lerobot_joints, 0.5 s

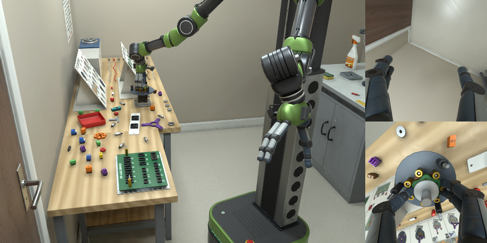R joints 44 36 32 -43 -71 -78, 437 -660 921, 0 -1 -100, 65 76 -1, 50, tips 0 -31 145, 12 35 146, -12 36 146. L joints 41 37 76 -30 -114 -46, 531 686 1184, 33 34 -88, -94 6 -33, 126, tips 0 75 145, 12 -74 147, -12 -74 147. Torso joints 843. Base. Camera 1101 1258 1654, -40 -81 -43, -90 44 1
{"right_j1.pos": 43.6, "right_j2.pos": 36.1, "right_j3.pos": 32.3, "right_j4.pos": -43.3, "right_j5.pos": -71.5, "right_j6.pos": -77.6, "right_grip.pos": 39, "right_thumb_x.pos": 0.0, "right_thumb_y.pos": -31.3, "right_thumb_z.pos": 145.5, "right_index_x.pos": 11.5, "right_index_y.pos": 35.3, "right_index_z.pos": 146.0, "right_middle_x.pos": -11.5, "right_middle_y.pos": 35.8, "right_middle_z.pos": 146.5, "left_j1.pos": 41.0, "left_j2.pos": 36.6, "left_j3.pos": 76.2, "left_j4.pos": -30.0, "left_j5.pos": -113.7, "left_j6.pos": -46.0, "left_grip.pos": 100, "left_thumb_x.pos": 0.0, "left_thumb_y.pos": 75.2, "left_thumb_z.pos": 145.4, "left_index_x.pos": 11.5, "left_index_y.pos": -74.1, "left_index_z.pos": 146.5, "left_middle_x.pos": -11.5, "left_middle_y.pos": -74.1, "left_middle_z.pos": 146.5, "t1.pos": 843.1, "forward.pos": 0.0, "left.pos": 0.0, "turn_left.pos": 0.0}

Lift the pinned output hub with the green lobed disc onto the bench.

{"right_j1.pos": 43.5, "right_j2.pos": 36.8, "right_j3.pos": 30.4, "right_j4.pos": -43.4, "right_j5.pos": -70.7, "right_j6.pos": -76.8, "right_grip.pos": 17, "right_thumb_x.pos": 0.0, "right_thumb_y.pos": -12.9, "right_thumb_z.pos": 141.2, "right_index_x.pos": 11.5, "right_index_y.pos": 21.6, "right_index_z.pos": 144.3, "right_middle_x.pos": -11.5, "right_middle_y.pos": 24.6, "right_middle_z.pos": 144.9, "left_j1.pos": 40.9, "left_j2.pos": 36.7, "left_j3.pos": 76.3, "left_j4.pos": -30.1, "left_j5.pos": -113.8, "left_j6.pos": -45.9, "left_grip.pos": 100, "left_thumb_x.pos": 0.0, "left_thumb_y.pos": 75.2, "left_thumb_z.pos": 145.4, "left_index_x.pos": 11.5, "left_index_y.pos": -74.1, "left_index_z.pos": 146.5, "left_middle_x.pos": -11.5, "left_middle_y.pos": -74.1, "left_middle_z.pos": 146.5, "t1.pos": 842.6, "forward.pos": 0.0, "left.pos": 0.0, "turn_left.pos": 0.0}
